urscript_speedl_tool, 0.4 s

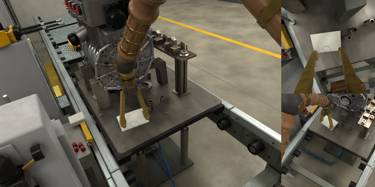R -108 680 741, 0 100 0, 93 0 36, 100. Camera 1327, -7 58 81, 99 12 0

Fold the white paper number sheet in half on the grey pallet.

speedl(in_tool([-0.085, 0.011, -0.181, 0.00, 0.00, 0.00]), a=5)
rq_move(0)
